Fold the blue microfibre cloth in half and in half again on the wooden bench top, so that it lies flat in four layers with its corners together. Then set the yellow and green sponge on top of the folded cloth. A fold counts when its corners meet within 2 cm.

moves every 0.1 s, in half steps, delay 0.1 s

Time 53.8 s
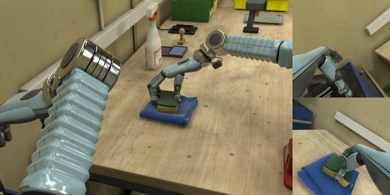C529 R513637488498599483400500510057t516553628i525626628m506626628r489624623l472627607e605587444 L441591375500600500594500465108t516477626i525345627m506345627r489344622l472344603e473574291

Rt500492499i500506499l500506499
Rt500495499i500502499r500502500
hold
Rt500491499i500506501m500507500r500506500l500507500
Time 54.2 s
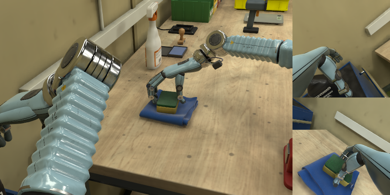C529 R513637487498599483400500510077t516542627i525636627m506635628r489636622l472638606e605587444 L441591375500600500594500465108t516477626i525345627m506345627r489344622l472344603e473574291

R500494500t500487498i500509501m500510500r500510500l501508501
R500486500t500489498i500508500
R500466498t500497499
R503448494t500502500l500502499
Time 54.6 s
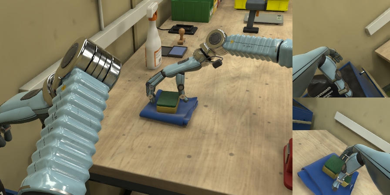C529 R513635488498599483400500510096t516531626i525644628m506644628r489645623l473646607e605586444 L441591375500600500594500465108t516477626i525345627m506345627r489344622l472344603e473574291

R506438489
R507434481t500501500
R511434472e522456490
R513434464
